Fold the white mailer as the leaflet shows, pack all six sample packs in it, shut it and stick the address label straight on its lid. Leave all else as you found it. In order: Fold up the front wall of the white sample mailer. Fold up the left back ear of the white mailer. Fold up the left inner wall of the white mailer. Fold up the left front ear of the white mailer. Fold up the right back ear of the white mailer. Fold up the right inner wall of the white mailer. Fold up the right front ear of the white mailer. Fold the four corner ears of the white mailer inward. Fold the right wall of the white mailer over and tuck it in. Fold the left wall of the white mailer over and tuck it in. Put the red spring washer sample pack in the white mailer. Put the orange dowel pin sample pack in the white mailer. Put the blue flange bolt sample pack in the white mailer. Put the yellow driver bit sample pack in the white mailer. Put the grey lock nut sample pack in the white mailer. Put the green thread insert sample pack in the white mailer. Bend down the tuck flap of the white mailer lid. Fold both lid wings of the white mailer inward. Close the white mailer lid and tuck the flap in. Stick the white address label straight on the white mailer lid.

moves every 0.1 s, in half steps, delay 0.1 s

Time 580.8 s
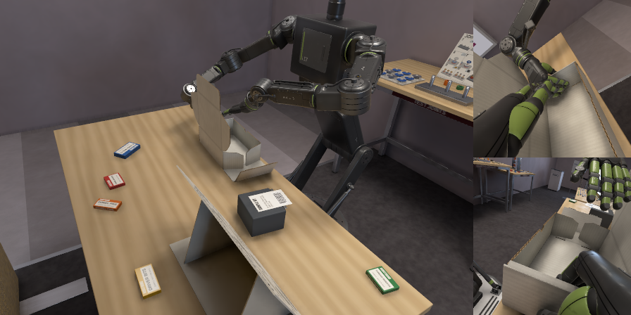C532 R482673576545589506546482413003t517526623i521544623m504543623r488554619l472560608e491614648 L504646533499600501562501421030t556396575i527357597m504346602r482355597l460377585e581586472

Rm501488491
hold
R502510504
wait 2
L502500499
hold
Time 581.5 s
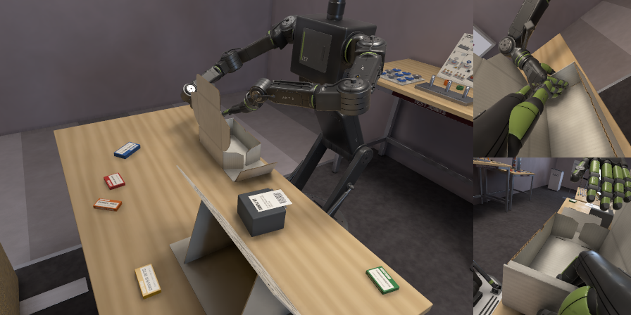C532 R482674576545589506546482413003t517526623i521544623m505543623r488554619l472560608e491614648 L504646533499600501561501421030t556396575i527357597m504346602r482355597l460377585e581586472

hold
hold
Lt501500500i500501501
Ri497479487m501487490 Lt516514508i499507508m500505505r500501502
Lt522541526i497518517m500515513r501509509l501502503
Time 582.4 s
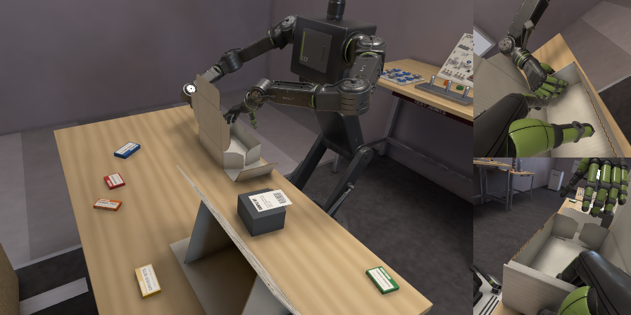C532 R482674576545589506546482413003t517526623i521544623m505543623r488554619l472560608e491615648 L504646533499600501561501421087t543490626i522388622m504387624r487383617l468388597e581586472

Lt478523497l504508505
hold
Lt492504499
Ll501501501
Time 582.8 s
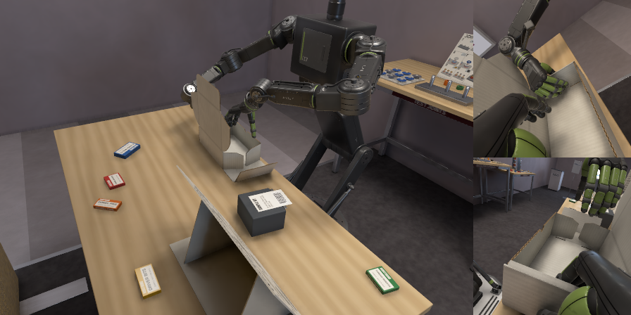C532 R482674576545589506546482413003t517526623i521544623m505543623r488554619l472560608e491615648 L504646533499600501561501421096t519513623i521394624m505393626r487393621l472396602e581586472

L499500503t496495501i500503501m499503500r500503500l500506504
L490516518t499487502i500516502m499512500r500512500l500508505
Ri497478486m501486489 L477538537500502500500t500486501r500512500e462514522
R502510504 L472556546t500489501m500511500r500512500l501507503
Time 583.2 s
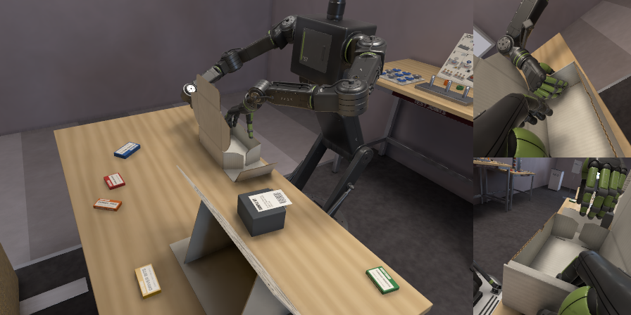C532 R483674576545589506546482413003t517526623i521544623m505543623r488554619l472560608e491614648 L502650537499600501561501421082t515503624i521408626m504403626r487404621l472403606e577588475

L476562539t500494500m500505500r500505500l500503501
L487570526m500505500r500504500l500503501
L494574511t500503499i500499500m500501500l500502501
L500566504t500494501i500507500m500506500r500501500
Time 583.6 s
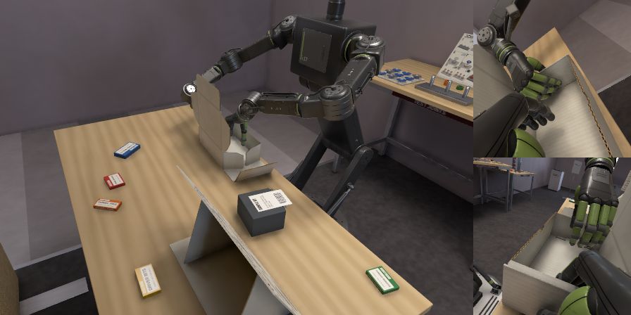C532 R482674576545589506546482413003t517526623i521544623m505543623r488554619l472560608e491614648 L499665543500600501561501420072t515497625i521410626m504409626r487410621l472408608e572596480

L501548502t500499500i500499500m500501500
L501538502t500486499i500505500m500503499
L500536500t501475497i500510500m500505499
L501532502t500504499i500499499m500499500e493512510
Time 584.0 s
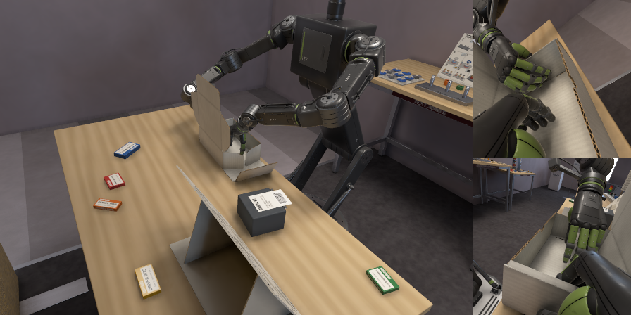C532 R482674576545589506546482413003t517526623i521544623m505543623r488554619l472560608e491614648 L499675543499600501561501420053t515483625i521417626m504414625r487410621l472409609e571602483

L500528500e493508508
L502524499t499518500e497512508
L506532495497500497500t499517500e501518508
L509534491t498518500e505518506
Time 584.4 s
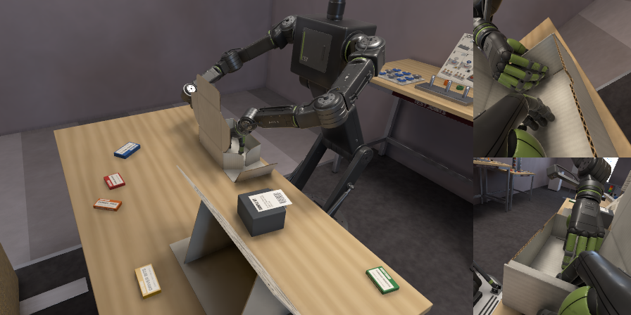C532 R483674576545589506546482413003t517526623i521544623m505543623r488554619l472560608e491614648 L497677544499600501561501421059t517486624i521411625m504411625r487410621l472409609e570602484

Lt497519500e508516503
Lt496520499
Rt498530489i497477486 L515532489t496522499
Lt496523498
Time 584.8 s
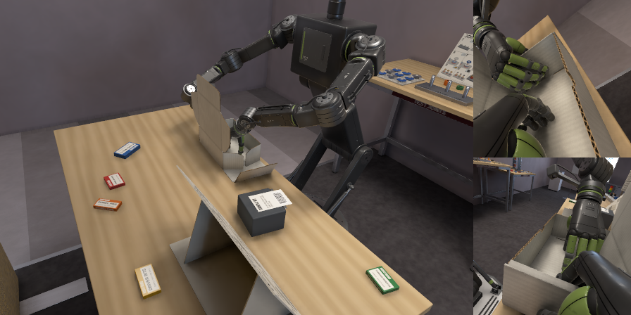C532 R483674576545589506546482413003t517526623i521544623m505543623r488554619l472560608e491614647 L497677545499600500561500421061t517488624i521411625m504412625r487410621l472409609e569602485

Lt495524498m500498500
R502516505t496522493i497481489m501488491r500500501 Lt495525497
R501524508t496517495i498484491m501490493r500501501 Lt495523497
R502532510t496513497i498487493m501493495 Lm501498501
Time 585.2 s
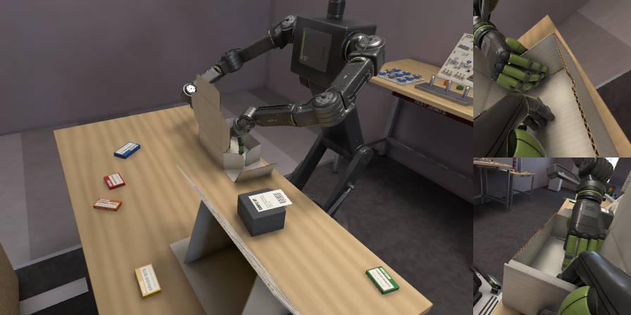C532 R483674576545589505547482413003t517526623i521544623m505543623r488555620l472560608e491615647 L497677545499600499561500421077t514502624i521410625m504410624r487410621l472409609e569602485

R504540514t499513497i499492497m500498500 Lt499503500i500502501m500501501
R502544514t499512497i499494497m500499500l500501501 Lt502478503i500509501m500506501
R503544516t499511498 Lt504462501i500516500m500511500
R504542518t498509498i498494497 Lt505447497i500524499m500516500
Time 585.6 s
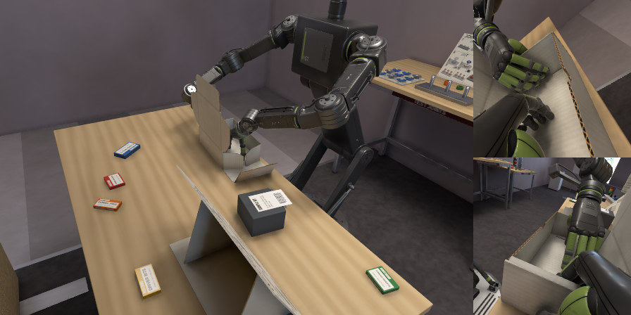C532 R482675576542591504548482414005t519525623i521545624m504544624r488555620l471561609e492615648 L498677543498600501561502421082t512507623i521411625m504409625r487410621l472409609e570603484

Rl502499500 Lt505449495i500523499
Rt498508499i500494498m501499500 L504532500501500497500t504459495i500514499m500505500
Lt503476497i500499500m500498500
Lt503493499i500492501m500495500
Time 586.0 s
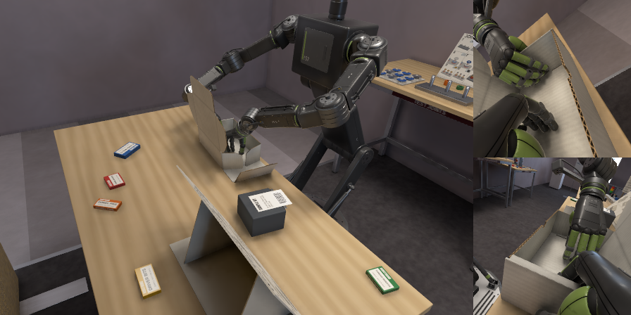C532 R482675576541591504548482414005t519525624i522545624m505544624r488555620l471560609e492615648 L498677542500600499561499421035t514476623i521430624m504422624r487410621l472409609e570602484

Rt497507498l501500500 Lt502505501i500488502m500493501
Ri498495498 Lt502510502i500485502m500493501
R506542517r500501501 Lt501512502i500484501
R506546519t498509499l502499500 Lt501512502m500496501
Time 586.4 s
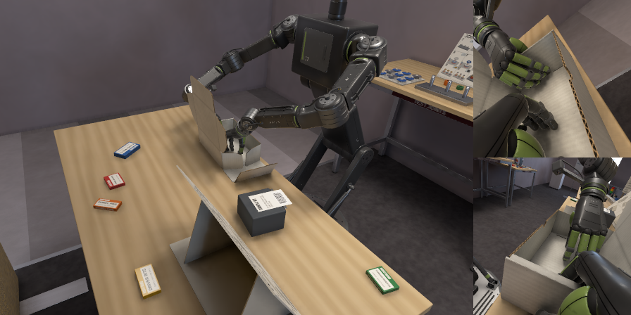C532 R482676576540591504548482414005t519525623i521545624m505545624r488555621l471560609e492615648 L498677543499600500561501421047t514480623i521423625m504414625r487410621l472409609e570602484

R505548520 Lt501512501i500490500m500498500
Rr500499500
Lt502511501i500498500m500498500
hold
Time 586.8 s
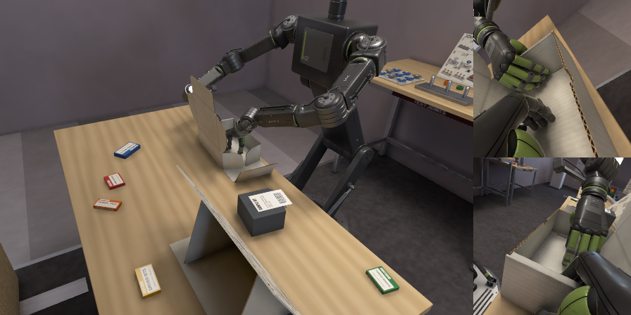C532 R482676576539592503549483415005t519525624i521545624m505545625r488555621l471558609e492615648 L497677544499600500561500421055t513483623i521413625m504413625r487410621l472409609e569602485

hold
Lt502511501i500499500
hold
hold
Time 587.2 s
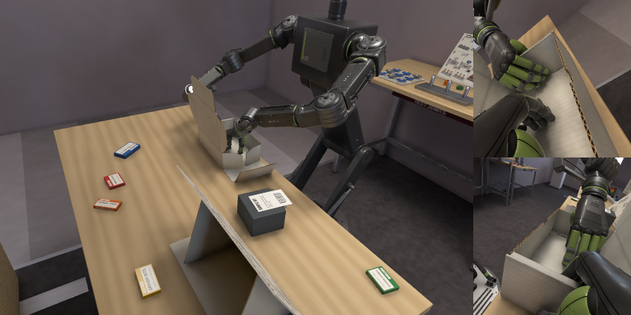C532 R482676576539592503549483415005t519525624i521545624m505545625r488555621l471558609e492615648 L497677544499600499561500421055t513483623i521412625m504413625r487410621l472409609e569602485

Lt502512501i500499500
hold
hold
R505546522t498507498r500499500 Lt502500501i500512500m500509500r500512501l500505501
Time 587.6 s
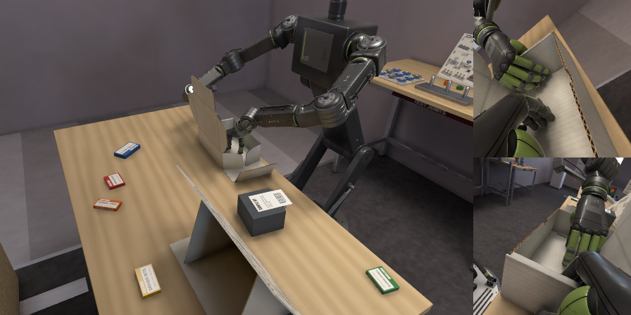C532 R482676576539592503549483415005t519525624i521545624m505545625r488555621l471558609e492615648 L497677544499600500561500421056t513483623i521412625m504413625r487410621l472409609e569602485

R504546524t499503499i500498499m500499499l501500500 Lt503491500i500521499m500516500r500518500l500517501
R503546525t500499500i500501500m500501500r500501500l500501500 Lt504477496i500526497m500519498
R504546527t500497500i500503501m500503500r500504500l500503500 Lt505464490i500529494m501516497
Rt500495500i500508502m500505500r500506500l501506500 Lt505463487i499523494m501510497
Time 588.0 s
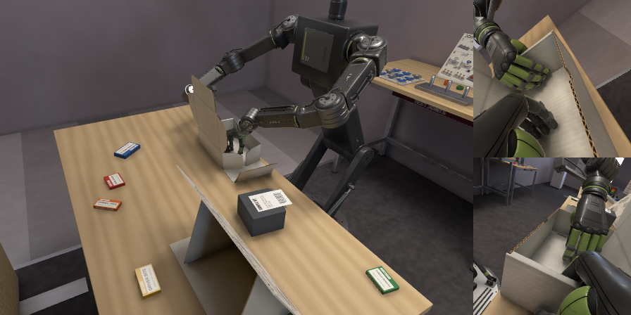C532 R482677576538592503549483415008t519523624i521546624m505546625r488556621l469559609e492615648 L499677542499600499561500421024t514474622i521438623m504432623r487428622l472426610e570602484

R504538524510504482500t498488500i500524501m501519502r500512500l503510500 Lt505469490i499510497m500507499
R507504521509506487500t498479500i500539500m500529501r500524500l503521500e499496512 Lt499520507i500483505m500493504
R508482518508508490500t497477500i500533499m500531501r500528500l503527499e495488522 Li501478506m499488505r500496502
R506484508502506490500t498487500i500522499m499520500 Lt500523507i501475507m499485506r500495502
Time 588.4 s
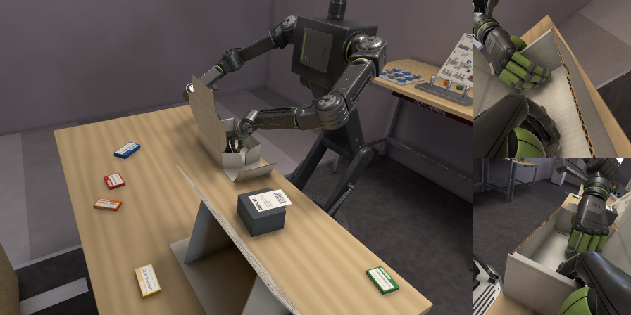C532 R482675578538592506548486413059t517503624i521581626m505574626r487580622l471581610e491613652 L497678543498600501561502421005t516459620i520442621m504436622r487429621l472426610e570603484

R500500500500500500500t498499500m499515499r500510500 L503498501500500500500t499524505i501476505m499486505r500499500
Rt499505500 Lt499525505i501477504m500488505
Rt500505500l500501500 Lt499519502i501485501m500492502
L505508498i500505500m500496501
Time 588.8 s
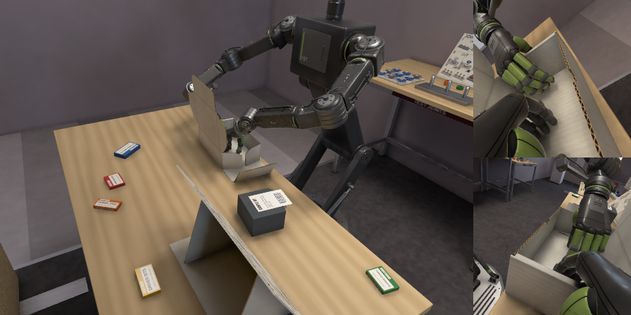C532 R482675578537593506548486414071t515503624i521589625m504589625r487590622l472591608e491613652 L496677544498600501561503421044t516478625i522416627m504424627r487428622l472426610e570603484

Lt499512500i499512499m500498500
Lt499509500m500501500
R504490500501502497500 L513522494499500498500i500506499m500502500
R507476497502504495500 L522538490498500496500t499504501m500503500
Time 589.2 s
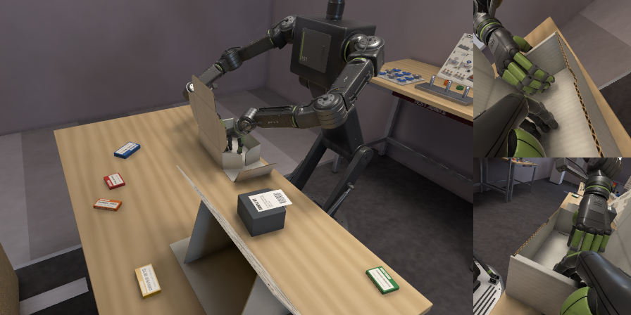C532 R482675578538592506548486413070t515504624i521589625m504589625r487590622l472592608e491613652 L496677544498600501561502421044t515484624i521427626m504422627r487428622l472426610e570602484

R509458496500504509500 L525514488498500495500t499503501m500504499
R511442495497504532500 L526470486t499502501m500506499
R514422496495504546500 L518426485t500501501m500507499e512454473
R516408497492504550500 L509394487t501495500m500503499
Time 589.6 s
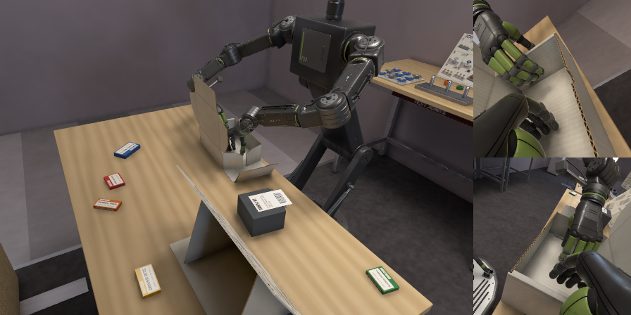C532 R483665577525597504547492412070t515504624i521589625m504589625r487590622l472592608e491610659 L499673541500600500561500421043t514485625i521429625m504427626r487428622l472426610e572601482

R521424475493512538500 L518396481500502500500t501493499
R531456438497522521500 L522402470
R531504422497524508500 L531428446503504501500
R524544427498520501500e495528450 L541458422503508501500t500499500e564480466
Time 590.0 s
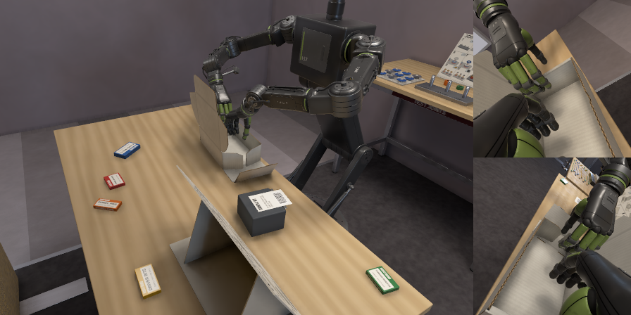C532 R486654567500600500535500407070t515504624i521589625m504589625r487590622l472592608e489604662 L504650534499600500560501420035t515478624i521429625m504429625r487428622l472426610e580588473

R518564452499512498500e502530462 L551478409503510501500e574488469
R511558480 L553484410503510501500e576496474
R505538498 L552486412503510501500e574498479
L552488412503510501500e568498485
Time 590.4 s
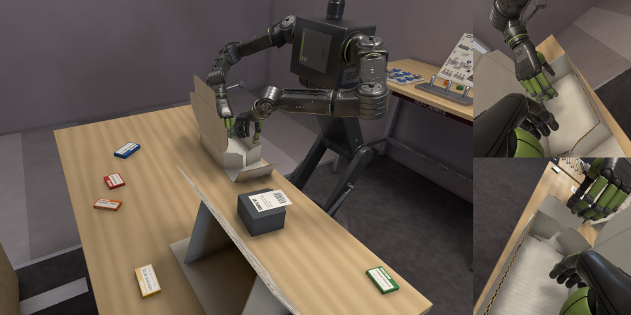C532 R489666560501600500530500405070t515504624i521589625m504589625r487590622l472592608e490609657 L514646514498600503554503416034t515478625i521429625m504429625r487428622l472426610e596586467

L548500417503508501500e555500490
L543518425503508501500e540504495
R501500502 L528534450e520512500
L511540482
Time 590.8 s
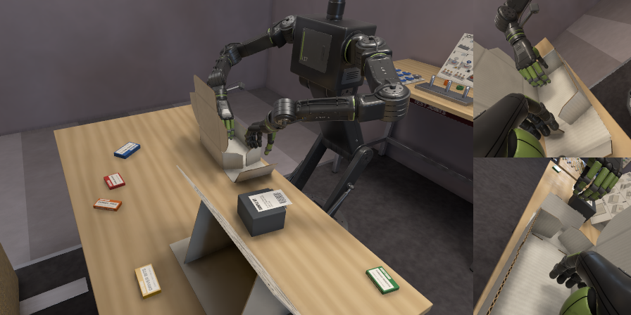C532 R489666560501600500531499405070t515504624i521589625m504589625r487590622l472592608e490609657 L523650499497600505549506413034t515478625i521429625m504429625r487428622l472426610e606587466

L500530500
L500512504
hold
hold
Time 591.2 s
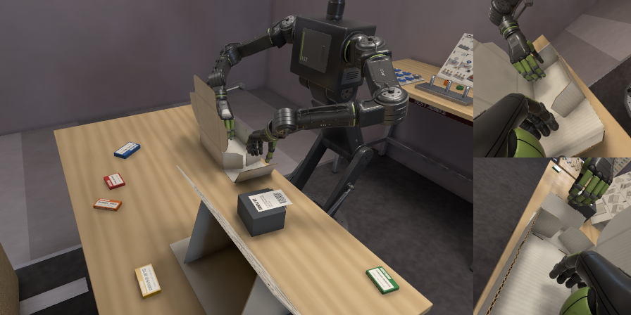C532 R489666560501600500531499405070t515504624i521589625m504589625r487590622l472592608e490609657 L523654499498600505549505413034t515478625i521429625m504429625r487428622l472426610e606589466

R503498501
hold
hold
R502498504
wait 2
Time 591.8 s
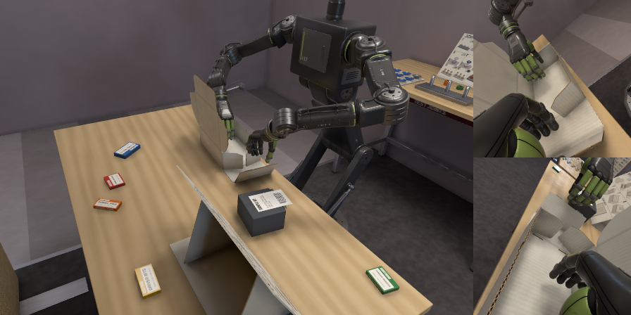C532 R489666560501600500531499405070t515504624i521589625m504589625r487590622l472592608e490609657 L523654498498600505549505413034t515478625i521429625m504429625r487428622l472426610e606589466

R501514502 L499520492498504501500t500497500i500503500m500502500r500502500l500501500
R500530504500502500500 L496544486498506501500t500495499m500501500r500505500l500505500
R498532505 L495554494t501482496i499509498m500504499
R497528503 L494550507500502500500t500495499i500503499m500501500
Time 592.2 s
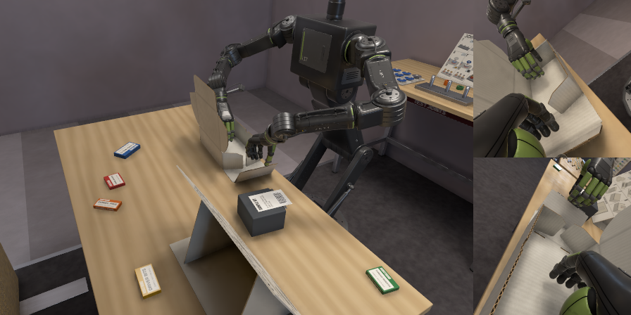C532 R489670561501600500530500405070t515504624i521589625m504589625r487590622l472592608e491611657 L522660497498600504547505412028t515474624i521432625m504430625r487431622l472429610e603593467

R501530502 L491534524t501485496i500508498m500505499
R503532501 L487518534t502479492i500512497m501508498
R501532502499502503500 L489504525t502481493i499511497
R501532502 Lt499517505i500492502m500498501
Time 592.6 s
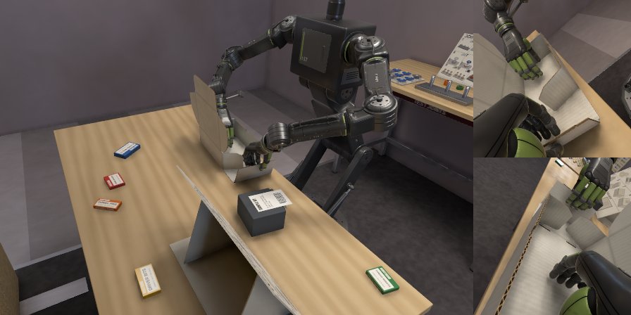C532 R489677561501600500530500404070t515504624i521589625m504589625r487590622l472592608e493614656 L520667501498600504546505412001t516455619i521442623m504437623r487433621l472431610e600596469

R501528502500500500500 Lt498524506i500491502
R501536506 Lt499524506i500491503
R501538508t499504501 Lt500506501i500497501
Rt498505501 Lt500497500i500501500
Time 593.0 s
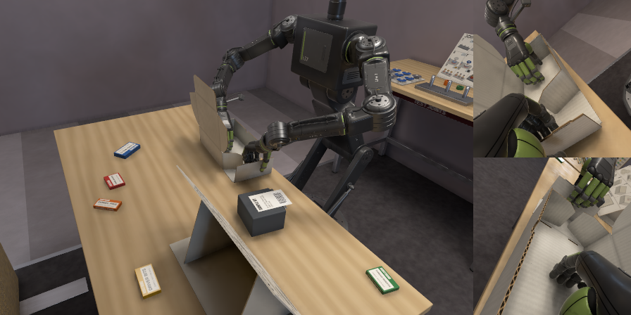C532 R488678560500600500529500404073t516501624i521588625m504588625r487590622l472591608e492614654 L520667502497600504546505412030t515478625i521432626m504434625r487433621l472431610e600596469

Rt498506501 Lt500495499
Rt498507501i500502500m499502501
Rt497508501m499503501
Rt497509501
Rt497510501 L496500500
Rt497510501 L493500499
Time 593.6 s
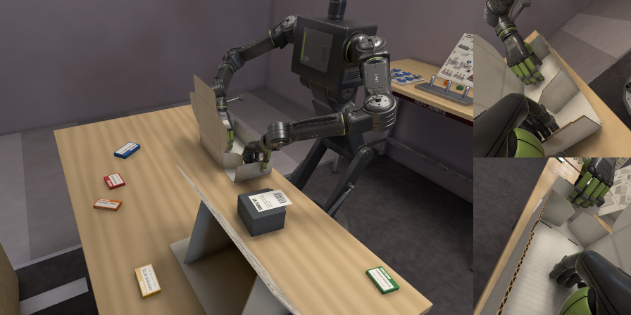C532 R489678560500600500529500404073t516500624i521588625m504588625r487590622l472591608e492614654 L520667502497600504546505412025t515473624i521434626m504434625r487433621l472431610e600596469

Rt497511501i501503501m499504502
Rt496512501
Rt496512500
Rt497507501m499502501
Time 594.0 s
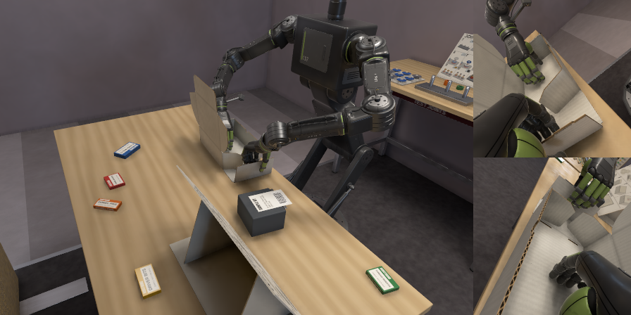C532 R488678560500600500529500404072t516502624i521589626m504589625r487590622l472591608e492614655 L519667502497600504546505412025t515473624i521434626m504434625r487433621l472431610e599596469

Rt499510501i500498500m500499500 Lt500495500i500506500m500504501r500505500l500506500
Rt499516501i500494500m500496500
Rt500522500i500491500m500495500 Lt500495500i500506500m500505500r500505500l500506500
Rt500524500 Lt500495500i500506500m500506500r500505500l500506500
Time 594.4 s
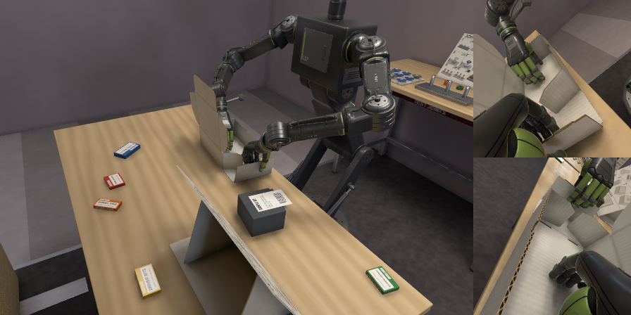C532 R488678560500600500529500404072t516500625i521588626m504588625r487590622l472591608e492614654 L519667502497600504546505412016t515469625i521439626m504437626r487437622l472436610e599596469

Rt500523500 Lt500495500i500506500m500506500r500505500l500506500
Lt500495500i500506500m500506500r500505500l500506500
Rt499522500 Lt500495500i500507500m500506500r500505500l500506500
Lt500495500m500506500r500505500
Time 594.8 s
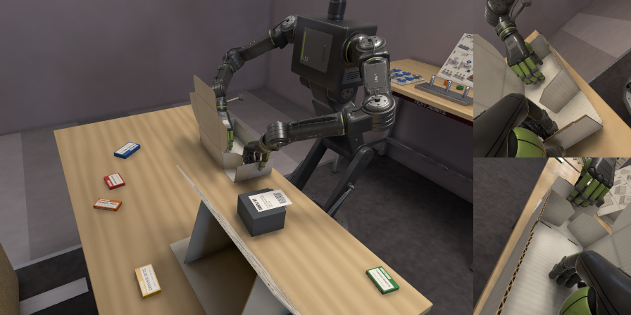C532 R488678560500600500529500404072t517501625i521588626m504587625r487590622l472591608e492614654 L519667502497600504546505412003t515463625i521445626m504444626r487443622l472443610e599596469

Rt499520500i499493500m500498500 Lt500498499i500503499m500502499r500506500l501504499
Lt501490496i500506497m500502498r500507500l501505499
Rt499519500 Lt502481492i499509496m500504497
Ri500494500 Lt503474489i499512495m500505497r501504498
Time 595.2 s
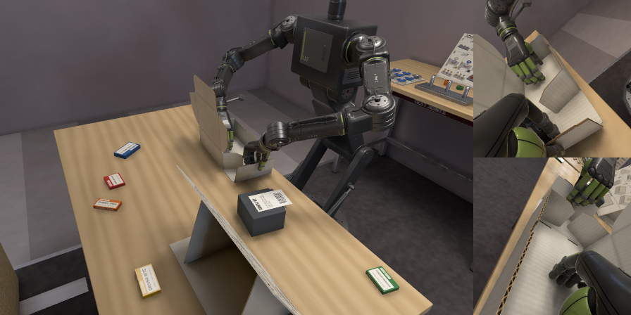C532 R488678560500600500529500404072t517501625i521588626m504587625r487590622l472591608e492614654 L519667502497600504546505412000t515463625i521449625m504447625r487449623l472449609e599596469

Rt499518500 Lr501506497
R503536512t499517500m500499500 L496494502
R505534515t499516500i499495500 L494486507r501505498
R505532515t499514500 L491474515e496482495
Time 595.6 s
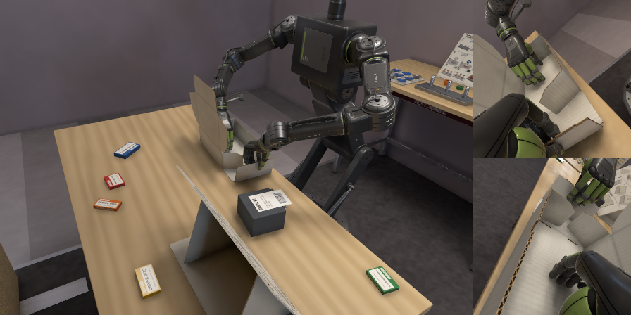C532 R488678560500600500529500404072t516501624i521589625m504587625r487590622l472591608e492614655 L519666502497600504546505411000t515462624i522450625m504448624r487449622l472450609e599596469

Rt499511500i500496500m500499500 L487464524m501503499
Rt499509500i500497500m500500501 L484458532
Rt499508500 L480458538
Rt499507501i500498501m500501501 L478460543i498510496l501504499
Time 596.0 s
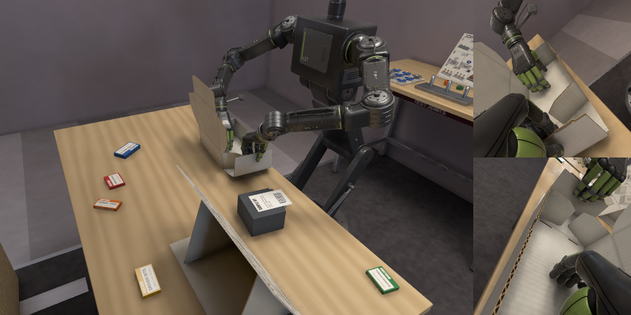C532 R488678560500600499529499404072t516501624i521589625m504587625r487590622l472591608e493614655 L517659507498600504546504411000t515463625i522450625m504449625r487449623l472447610e596592468

Rt499506501i500499501 L475460547i498509496m500502499
Rt499505501 L477466541i498508497m500501500l502506498
Li499505497m500503498r501503498
Rt499503500i500501500 L490482516i500504498r500502499
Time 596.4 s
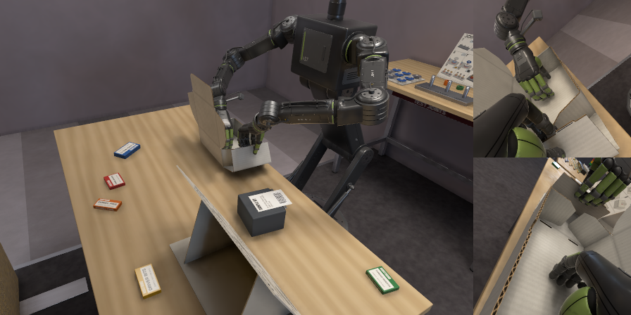C532 R488677560501600495529495404069t516503624i521587625m504586625r487590622l472591608e493615657 L514655513499600503546503411002t514469626i520453624m504451624r488451622l471446611e593591469

R506542513 Li500509496r500502499l501505498
Li499508496
Lt502483496i499504499m500501500r501501499l501502499
Lt500499500i499499500m500500501r501500500l500499500
Lt500501500i501495501m500497500r500497500l500498500
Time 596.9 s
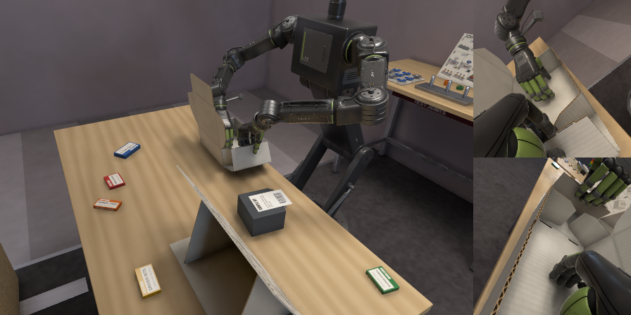C532 R489677560501600496529496404069t515502624i521588625m504586625r487590622l472591608e493615656 L514654514499600503546503411003t514470626i520453624m504452623r488451621l472446610e593591469

Lt500504499i500495500m500497499r500496500l500494500
Lt500512499i500486501m500487501r500484500l501482500
Lt501519499i500474501m500476502r500473501l500477500
Lt501527499i500469502m500465502r500469501l499470498
